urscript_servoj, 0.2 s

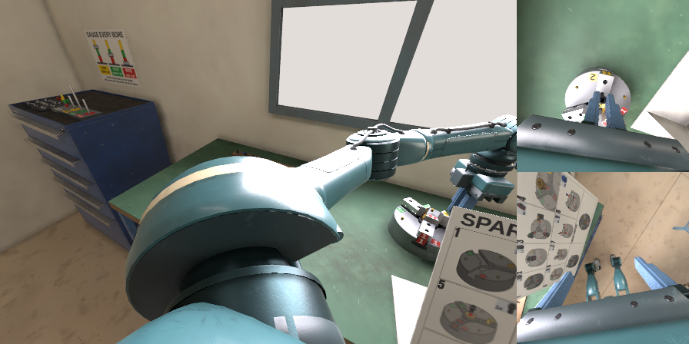R joints 107 18 -73 76 -79 115 -117, 475 -74 333, 0 0 -100, 0 -100 0, 110. L joints 85 34 -73 41 78 -96 -18, 613 373 113, -2 -3 -100, -39 -92 3, 12. Torso joints 361. Base. Head 80 34. Camera 45 87 488, 15 82 -56, 98 -18 0
servoj([1.8648, 0.3121, -1.2664, 1.3296, -1.3717, 2.0108, -2.0356]) # right
rq_move(0) # right
servoj([1.4756, 0.5969, -1.2747, 0.7133, 1.3663, -1.6817, -0.3093]) # left
rq_move(227) # left
set_torso([0.361])
set_base([0.000, 0.000, 0.0000])
set_head([1.3905, 0.5897])

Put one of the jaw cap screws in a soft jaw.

servoj([1.4571, 0.5967, -1.2721, 0.7135, 1.3625, -1.6653, -0.3100]) # left
rq_move(239) # left
set_base([0.000, 0.000, -0.0001])
set_head([1.3893, 0.5895])
